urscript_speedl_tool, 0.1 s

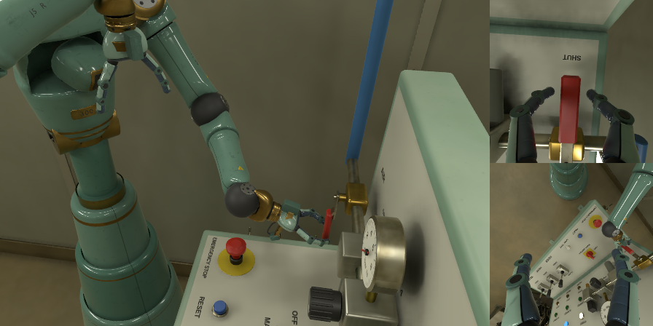R -153 269 497, 0 100 0, 81 0 59, 83, tips 0 -50 96, 0 49 97. L 156 575 526, 93 34 -15, 16 0 99, 35, tips 0 22 96, 0 -24 97. Camera 1583, 0 61 79, 100 0 0

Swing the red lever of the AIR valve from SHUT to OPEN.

speedl(in_tool([0.000, 0.000, 0.000, 0.00, 0.00, 0.00]), a=5) # right
rq_move(0) # right
set_thumb([0.000, 0.000, 0.000]) # right
set_index([0.000, 0.000, 0.000]) # right
speedl(in_tool([0.000, 0.000, 0.000, 0.00, 0.00, 0.00]), a=5) # left
rq_move(210) # left
set_thumb([0.000, -0.054, 0.000]) # left
set_index([0.000, 0.044, 0.000]) # left
